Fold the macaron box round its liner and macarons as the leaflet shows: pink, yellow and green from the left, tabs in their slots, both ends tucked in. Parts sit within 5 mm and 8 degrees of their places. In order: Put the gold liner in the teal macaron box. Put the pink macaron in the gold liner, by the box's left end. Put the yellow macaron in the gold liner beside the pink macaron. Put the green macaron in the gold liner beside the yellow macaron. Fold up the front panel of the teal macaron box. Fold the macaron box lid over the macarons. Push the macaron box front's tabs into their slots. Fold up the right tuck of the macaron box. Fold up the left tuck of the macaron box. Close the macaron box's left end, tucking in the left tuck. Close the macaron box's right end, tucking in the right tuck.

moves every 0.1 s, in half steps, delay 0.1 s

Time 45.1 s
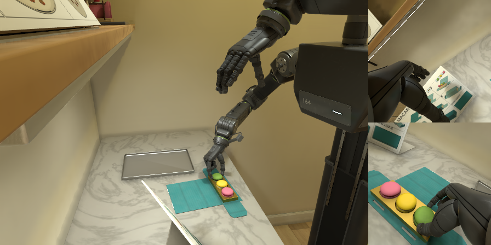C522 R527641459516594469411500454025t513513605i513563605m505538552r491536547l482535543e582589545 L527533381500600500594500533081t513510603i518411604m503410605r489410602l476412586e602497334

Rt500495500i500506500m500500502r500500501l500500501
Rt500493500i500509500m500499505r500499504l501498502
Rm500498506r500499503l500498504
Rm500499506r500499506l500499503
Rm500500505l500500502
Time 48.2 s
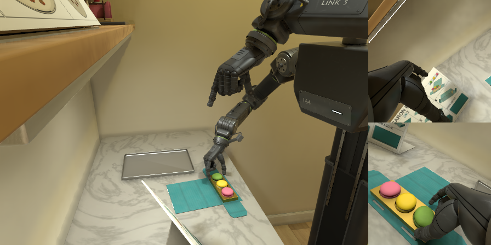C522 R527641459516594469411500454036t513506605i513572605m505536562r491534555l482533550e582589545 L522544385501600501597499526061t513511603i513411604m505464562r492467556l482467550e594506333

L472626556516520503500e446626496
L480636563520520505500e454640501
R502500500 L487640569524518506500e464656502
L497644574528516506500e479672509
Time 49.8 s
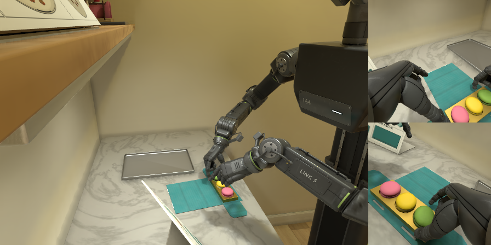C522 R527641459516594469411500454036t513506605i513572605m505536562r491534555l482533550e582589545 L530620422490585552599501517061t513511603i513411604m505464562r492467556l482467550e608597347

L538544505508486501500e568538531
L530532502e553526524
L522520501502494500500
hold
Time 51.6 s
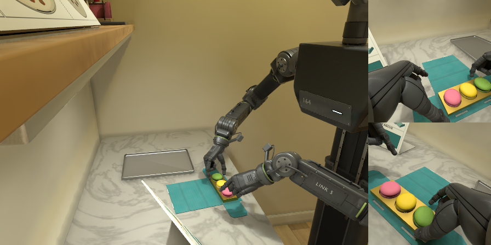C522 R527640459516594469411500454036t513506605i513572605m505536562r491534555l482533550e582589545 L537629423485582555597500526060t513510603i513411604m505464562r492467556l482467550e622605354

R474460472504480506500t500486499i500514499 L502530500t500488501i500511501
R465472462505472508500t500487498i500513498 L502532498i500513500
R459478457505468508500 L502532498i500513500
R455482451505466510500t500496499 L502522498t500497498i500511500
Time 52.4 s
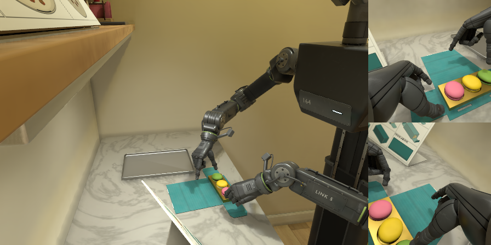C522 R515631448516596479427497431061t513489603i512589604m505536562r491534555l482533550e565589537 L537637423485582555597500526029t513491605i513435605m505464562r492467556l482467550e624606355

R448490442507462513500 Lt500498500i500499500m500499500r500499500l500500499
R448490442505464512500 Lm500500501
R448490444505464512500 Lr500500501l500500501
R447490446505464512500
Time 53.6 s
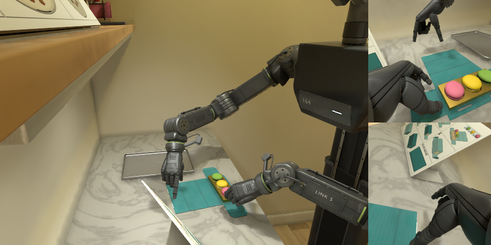C522 R489628423504600498483498401061t513489603i512589604m505536562r491534555l482533550e539585502 L537637423485582555597500526024t513486605i513435605m505464563r492466556l482467550e624606355

R470542470504482506500
R481554481
R491552489
R498534498
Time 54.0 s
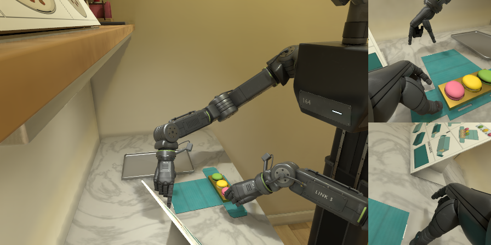C522 R483635417501600500496500400061t513489603i512589604m505536562r491534555l482533550e536583489 L537637423485582555597500526024t513486605i513435605m505464563r492467556l482467550e624606355

R502518500500500502500
hold
hold
hold
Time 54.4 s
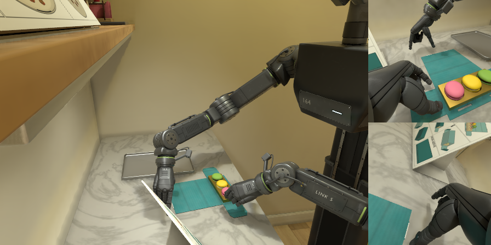C522 R483638417501600500497500400061t513489603i512589604m505536562r491534555l482533550e537583488 L537637423485582555597500526024t513486605i513435605m505464563r492467556l482467550e624606355

R502498500
Ri501500500m500500501
Ri502500500m499501510r500499504
Ri503500501m498508527r500501522l502496510
Ri504500500m498532539r498523543l499508532
Rm499550532r497549542l496535540
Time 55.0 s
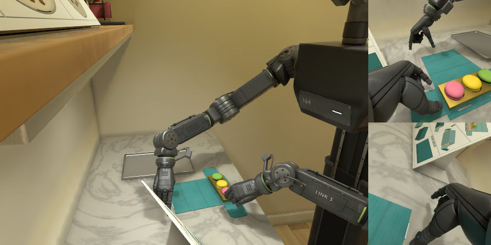C522 R483638417500600500496500400061t513489603i514589604m505537573r492532561l482532552e537583488 L537637423485582555597500526024t513486605i513435605m505464563r492466556l482467550e624606355

Ri502500500m500539517r497550526l492552527
Rm501524502r500537505l493547506
Rm500511499r501516498l499524495
Rr501508498l500511495
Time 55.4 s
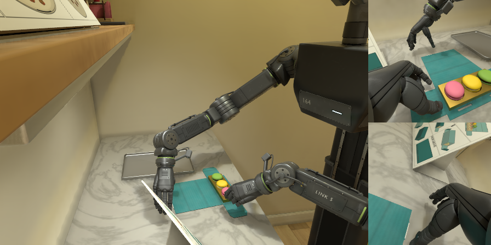C522 R483638417500600500496500400081t513489603i517586605m504584605r489585603l475581589e537583488 L537637423485582555597500526024t513486605i513435605m505464563r492466556l482467550e624606355

R502500500t500505501i500496500m500494500r500496499l501498501 L502508500
R504504500i500496500m500494500r500495500l500499501 L504526498
R504508500t500506501i500497500m500494500r500495500 L504540498
R502510500t500507500i501501499m500494500r500494500l500496502 L504542498
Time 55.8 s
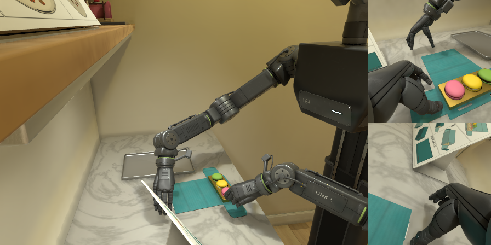C522 R483639417500600500496500400075t513494604i517580607m504582605r489584602l476583588e537583488 L537639422485582555597500526024t513486605i513435605m505464563r492467556l482467550e625606356

R502510500t500506500i501503498l500496502 L504536498
R500510500t500505500i500505498m500495500r500494500l500496502 L502530500
R502512500t500506500i500508498m500495500r500494500l501496502 L502526500
R502512500t500506500m500495500r500494500l501495502 L502522502
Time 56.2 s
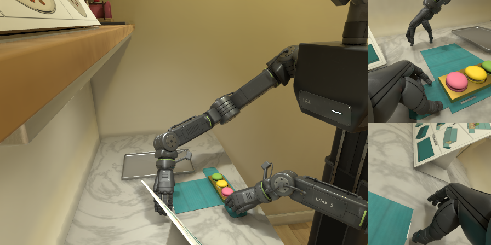C522 R483641417500600500497500400065t513500604i517580607m504577605r489578602l476579590e537584487 L537645422485582555597500526025t513487605i513435605m505464563r492467556l482467550e626607357

R502510502t500506500m500495500r500494500 L502524502t498499500
Rt500505500m500495500r500495500l500494501
R500504502t500505500m500495500r500495500 Lt496499500i498501500
Rt500505500m500495500r500495500 Lt495499500
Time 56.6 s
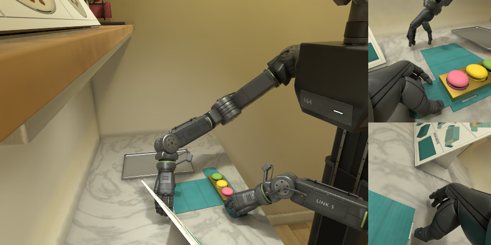C522 R484642417500600500496500400060t513507604i518587605m504571605r489571602l477573592e537584486 L538645422485582556597501525025t516487604i515435605m505464563r492467556l482467550e626607357

Rt500505500m500495500r500495500l500498499 Lt496497500i498502500
Rt500504500m500495500r500495500l500497499 Lt497490499i499508499m500500498r500500498l501500499
Rt500504500m500495500r500495500l500497500 L502522506498498498500t498484498i500514498m500500497l501500498
Rt500503500m500495500r500495500l500495500 Lt498483497i500515497r500500497
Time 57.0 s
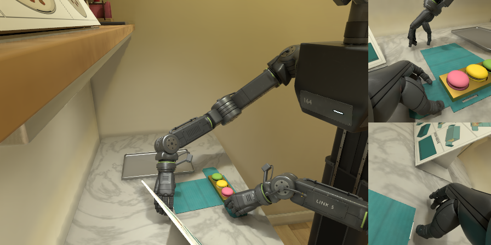C522 R484642417500600500496500400051t513512604i518587605m504565605r489565602l477569592e538584486 L537645422485582556597501525025t516487604i515436605m505464562r492467555l482467550e626607357

R498500502t500503500m500495500r500495500l500494500 L504520506m500500497l500500498
R498500504t500503500m500495500r500495500l500496500 Lt497496499i499509499m500500497r500500498l500500498
Rt500503500m500495500r500495500l500495500 Lt497504501i498505500r500500498
R500498504t500503500m500495500r500495500l500495500 Lt497507502i498503501m500500497r500500498l500500498
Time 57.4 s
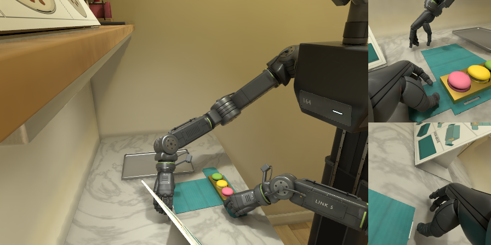C522 R483643417500600500496500400045t513515604i518587605m504559605r490559602l477563592e537584486 L536646422483582555596502526008t516472602i515439604m505464558r492467553l482467547e626607357

Rt500503500m500495500r500495500l500495500 Lt497509502i498502500r500500498
Rt500503500m500495500r500495500l500495500 Lt498509502i499501500m500499499r500499499l500499499
Rt500503500m500495500r500495500l500495500 Lt498509501m500500501
Rt500503500m500495500r500495500l500495500 Lt497510502i498500501m500500502r500499501l500500501
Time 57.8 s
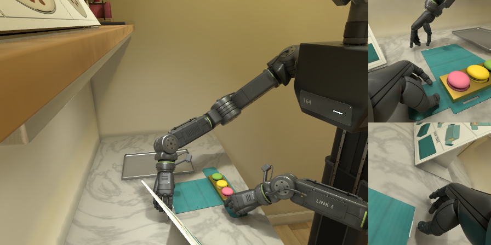C522 R483642417500600500496500400039t513519604i518587605m504553605r490553602l477557592e537584486 L537646422483582555596502526010t515473602i515438605m505463556r492467550l482467546e627607358

Rt500504500m500495500r500495500l500495500 Lt497510502m500500503r500500502l500501502
Rt500504500l500495500 Lt497509502
Rt500504500 Lm500500502r500500502l500500502
Rt500504500 Lt497508501i498499500m500500502
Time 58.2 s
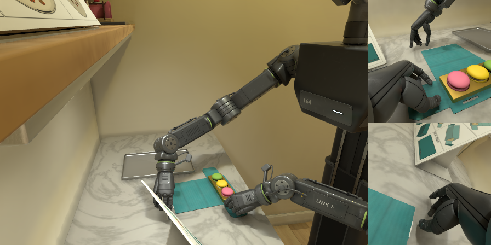C522 R483642417500600500496500400032t513523604i518587605m504548605r489548602l477551592e537584486 L537645422483582555596502526014t516477603i514437605m505463558r492466552l482467547e627607358

Rt500504500
Rt500504500 Lr500500501
Rt500504500
Rt500504500
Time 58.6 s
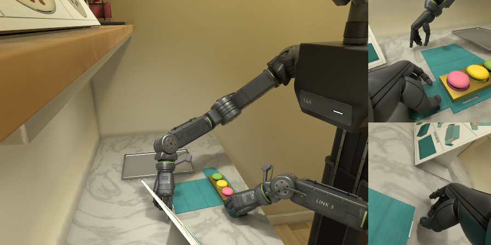C522 R483642417500600500496500400027t513527604i518587605m504547605r490547602l477549592e537584486 L537645422483582555596502526014t516477603i514437605m505463560r492466553l482467548e627607358

Rt500501500i500499500r500510501l500509500 Lm500500501
Rt501512496i500492502m500496499r500514500l500514500 Ll501501501
Rt499502500i500498500m499500500r500501500l500501500
Ri500496500r500494500l500494500
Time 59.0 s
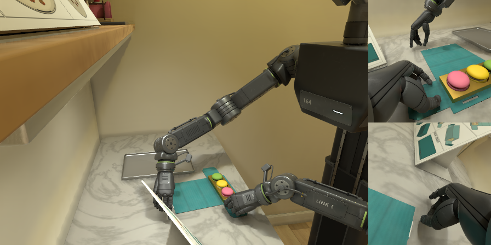C522 R483642417500600500496500400021t513532604i518585606m504546605r489554603l476556592e537584486 L537645422483582555597502526014t516477603i514437605m505463561r492466554l482467548e627607358

Rt499496502i500498499m500502501r500494500l501494500
Ri500497500r500495500l501495500
Ri500496500
Ri500496500
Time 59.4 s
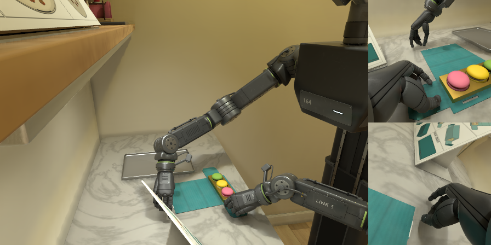C522 R483642417500600500496500400019t512532605i517580605m503547605r489550602l477552592e537584486 L537645422483582555597502526014t516477603i514437605m505463561r492466554l482467549e627607358

hold
Ri500496500
Ri500496500
Ri500496500
Ri500496500
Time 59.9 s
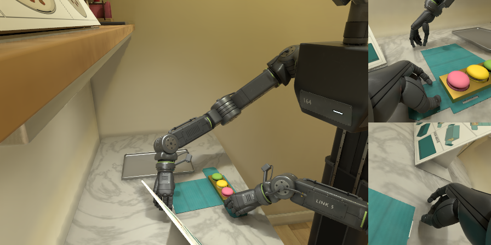C522 R483642417500600500496500400016t512532605i517574606m504547606r489548603l477549592e537584486 L537645422483582555597502526014t516477603i514437605m505463561r492466554l482467549e627607358

Ri500496500
Ri500496500
Ri500495500
Ri500495500
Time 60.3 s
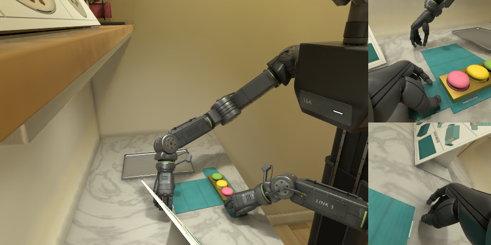C522 R483642417500600500496500400013t512532605i517568606m504547606r489548603l477549592e537584486 L537645422483582555597502526014t516477603i514437605m505463561r492466554l482467549e627607358

Ri500495500
Ri500495500
Ri500494500
Ri500494500
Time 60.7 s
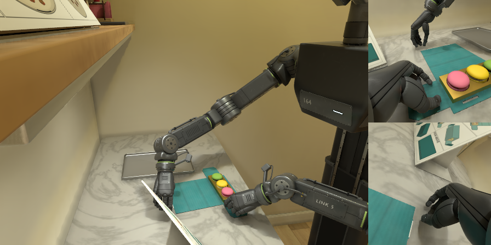C522 R483642417500600500496500400010t512532605i517563606m504547606r489548603l477549592e537584486 L537645422483582555597502526014t516477603i514437605m505463561r492466554l482467549e627607358

Ri500494500
Ri500494500
R502502500i500494500
R506506498i500494500
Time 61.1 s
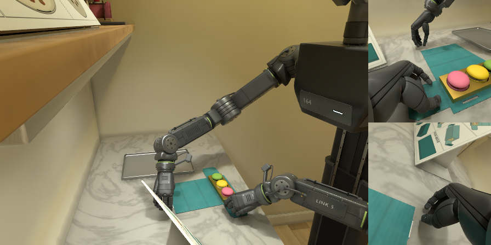C522 R483642417500600500496500400006t512532605i517554606m504547606r489548603l477549592e537584486 L537645422483582555597502526014t516477603i514437605m505463561r492466554l482467549e627607358

R508512499i500494500
R508512501t500503499i500496499m500499499
R506512500t500500499i500496500m500500499
hold
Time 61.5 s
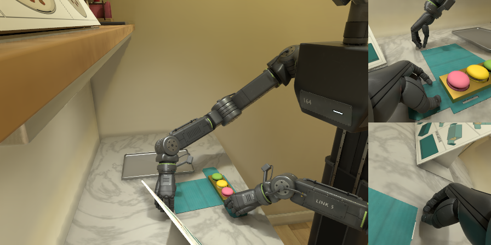C522 R484644417500600500496500400002t512533604i517549605m504546605r489548603l477549592e538585486 L537645422483582555597502526014t516477603i514437605m505463561r492466554l482467549e627607358

R502506500t500498500m500501500
R500506502
R506506504
R514504507
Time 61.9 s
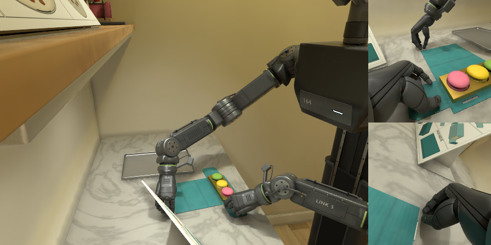C522 R484645417500600500496500400002t512532604i517547606m504547605r489548603l477549592e538585485 L537645422483582555597502526014t516477603i514437605m505463561r492466554l482467549e627607358

R520498507
R518494507
R510488505
R508484503i501499499
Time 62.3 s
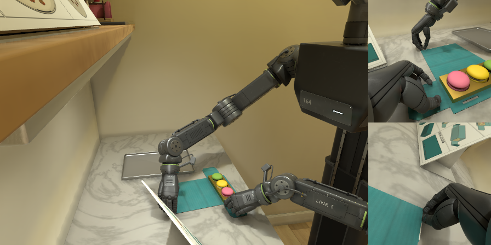C522 R486645417500600500496500400002t511532604i517548606m504547605r489548603l477549592e539586488 L537645422483582555597502526015t516477603i514438605m505463561r492466554l482467549e627607358

R510480503t502499501 L506520504
R514478505
R518478505
R520480505t502505498i500494498m500499499
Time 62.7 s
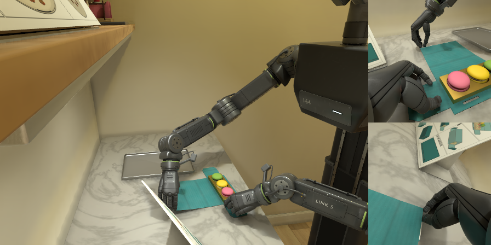C522 R487641418499600500496500400002t511533604i517549606m504547605r489548603l477549592e539586491 L537645422484582556597502526015t516479603i514439604m505463561r492466554l482467549e627607357

R514482503t502510496i500491497m500497499
R498486498t502511496
R482496495t501508496
R470514492t500493502i501501500m500502501
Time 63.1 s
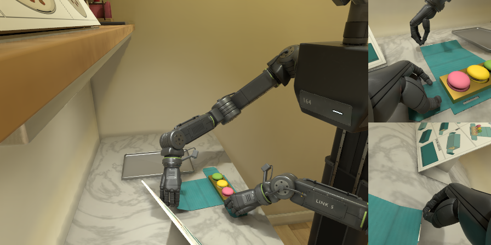C522 R488639418500600500496500400000t513539602i517546605m504545604r489548603l477549592e539586493 L537645422483582555597502526015t516478603i514438604m505463561r492466554l482467549e626607357

R470522492m500502501
R482520495
hold
R498504502t500499501
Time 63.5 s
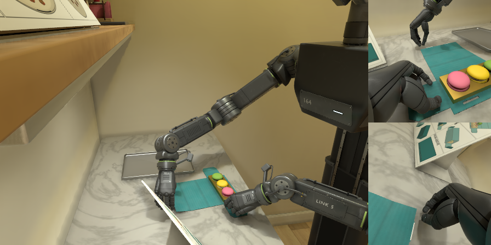C522 R484642416501600500497500400002t513532604i518547605m504547605r489548603l477549592e538584486 L537646422483582555597502526015t516478603i514438604m505463561r492466554l482467549e626607357

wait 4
R500500500
hold
hold
hold
R506514502
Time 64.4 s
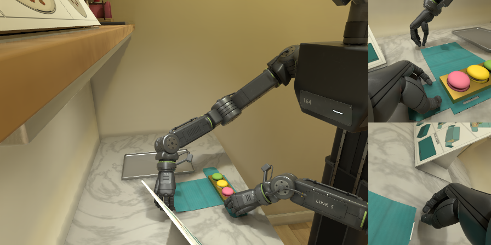C522 R484642416500600500496500400003t513532605i518547605m504547605r489548603l477549592e538584486 L537646422483582555597502526015t516478603i514438604m505463561r492466554l482467549e626607357

R510526505
R514526507
R516514507
R516498507
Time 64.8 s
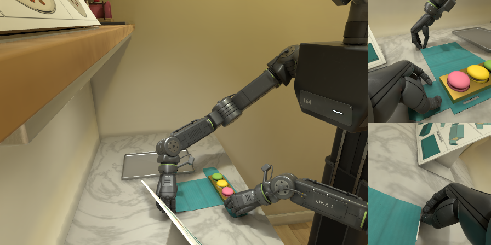C522 R485645417500600500496500400003t513532605i518547605m504547605r489548603l477549592e539586486 L537646422483582555597502526015t516478603i514438604m505463561r492466554l482467549e626607357

R514486507
R514478507
R518472507i500499500
R526470508
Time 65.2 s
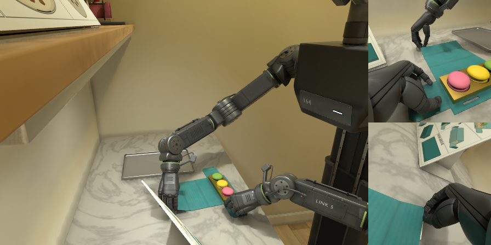C522 R487642418500600500496500400002t511533604i518548605m504547605r489548603l477549592e539587490 L537645422484582556597502526015t516479603i514439604m505463561r492466554l482467549e626607357

R531470510t502499500i499498500
R537476511
R543482513i500497500e507504543
R547490515t503497501
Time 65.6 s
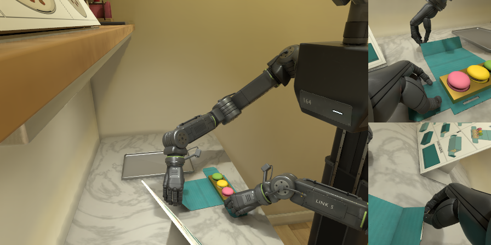C522 R491638419500600500496500400001t511534604i517547605m504547605r489548603l477549592e540587495 L537646422484582555597502526015t516479603i514438604m505463561r492466554l482467549e626607357

R549498515
R547504517
R545508515t502496501i500501500
R541514513
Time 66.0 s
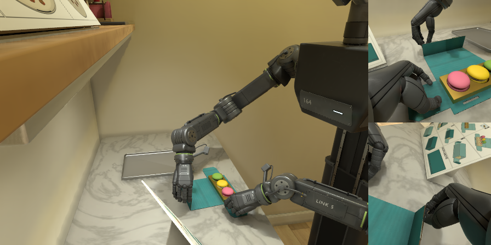C522 R500637421500600500496500400001t513532604i518545605m504547605r489548603l477549592e543589503 L537646422483582555597502526015t516478603i514438604m505463561r492466554l482467549e626607357

R535518512i500502500
R531520510i500501500
R526520508
R520518507
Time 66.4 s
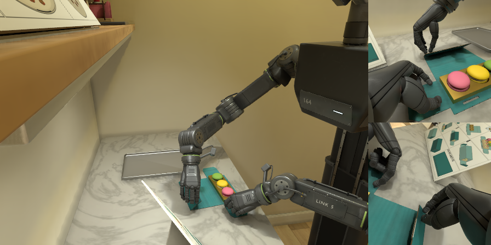C522 R505640423500600500496500400003t513531604i518547605m504547605r489548603l477549592e545590506 L537645422483582555597502526015t516478603i514438604m505463561r492466554l482467549e626607357

R512510507
R493488508500510500500t501499501
R477464508500520500500t501496501i500503500m500503500r500503500l500503500
R467456514500534498500t500489500i500509500m500509500r500508500l500508500
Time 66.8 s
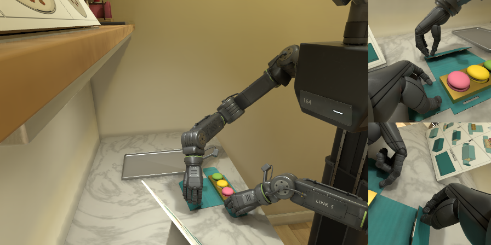C522 R506640424500600500494500400003t514531605i518547605m504547605r489548603l477549592e546591507 L537646422483582555597502526015t516478603i514438604m505463561r492466554l482467549e626607357

R465458516502542498500t500482499i500514500m500514500r500513500l500512500
R471472518504546496500t500480498i500513500m500513500r500510500
R479482517504546496500t500484498r500509500l500509500
R483490517506546496500t500491499i500504500
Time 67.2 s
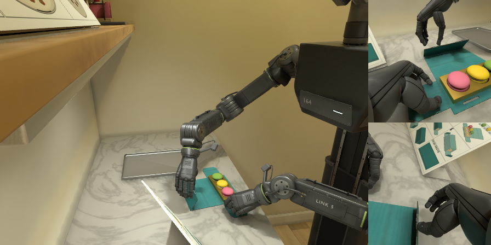C522 R501634426502600501472502404034t514513604i518560605m504561605r489559603l477560592e546590509 L537645422483582555597502526015t516478603i514438604m505463561r492466554l482467549e626607357

R485494515506546496500t499502500
R485496517506546494500t499507501
R485496517504544494500
R485498517504544494500
